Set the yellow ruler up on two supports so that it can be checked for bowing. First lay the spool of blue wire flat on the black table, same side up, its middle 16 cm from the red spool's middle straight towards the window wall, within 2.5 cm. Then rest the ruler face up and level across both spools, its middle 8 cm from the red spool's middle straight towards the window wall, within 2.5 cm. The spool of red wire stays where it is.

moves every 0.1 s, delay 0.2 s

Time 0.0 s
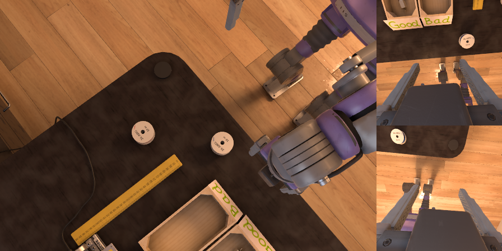C578 R512669342500600499435501576080e594612404 L540689267502600498435503576080e627622322

hold
R501504495499500501500
R503511488498500502500
R506519480497500504500
R508526474496501505500
R510531468495501506500
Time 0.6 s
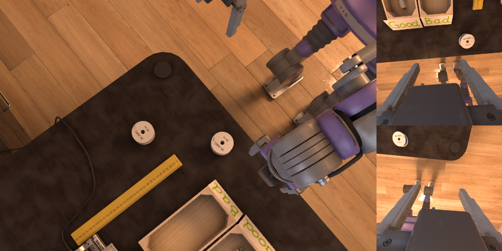C578 R514675335496600496435501576080e595611405 L540689267502600498435503576080e627622322

R510533464495500506497
R510534462494500507500
R509534462494501507500
R509533463494501506500
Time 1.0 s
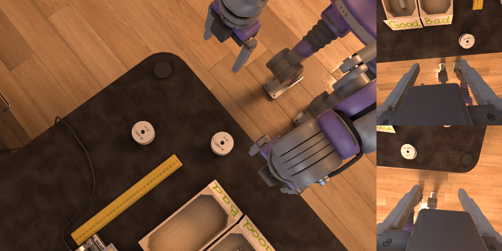C578 R518690320486598488435500576077e595611404 L540689267502600498435503576080e627622322

R508533463494500506500
R509532464494500507500
R510531465495500507497
R509528469495500506507
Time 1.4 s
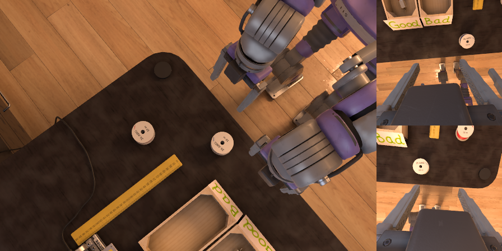C578 R522703306477595481436500577077e591613399 L540689267502600498435503576080e627622322

R507524474496501505500
R505519480497501503500
R504514484497500502500
R502508489498500502500
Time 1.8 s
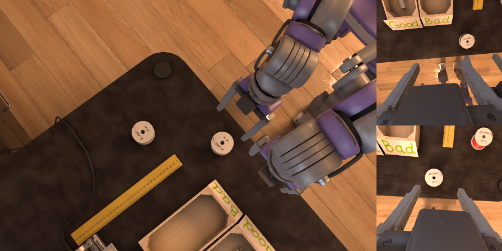C578 R525714293470592475437500577074e588615392 L540689267502600498435503576080e627622322

R501503496
hold
R500500501
hold
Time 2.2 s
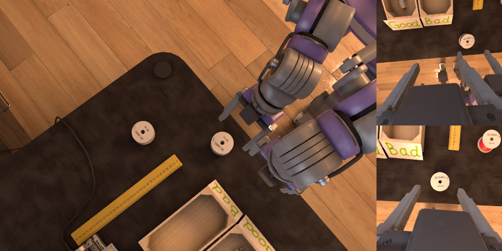C578 R526716291468591474437500577074e587616390 L540689267502600498435503576080e627622322

R497506498498500502500
R493515495496500504500
R491522493495500507500
R491526492494500508500
R492527493494500508500
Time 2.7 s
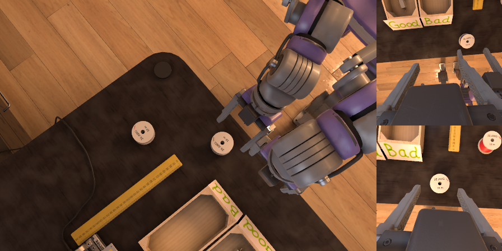C578 R524720290464589471437500578074e586617387 L540689267502600498435503576080e627622322

R494526496494500507500
R496522497495500506500
R496516498497500504500
R498510498499500502500
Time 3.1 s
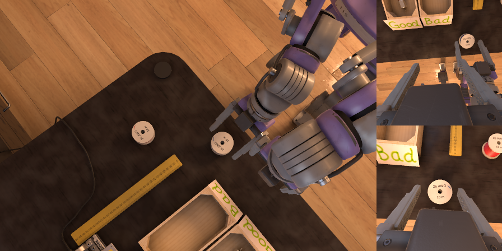C578 R520733287454580462437500578074e583621381 L540689267502600498435503576080e627622322

R499504499499500501500
hold
hold
R500500500500500500460
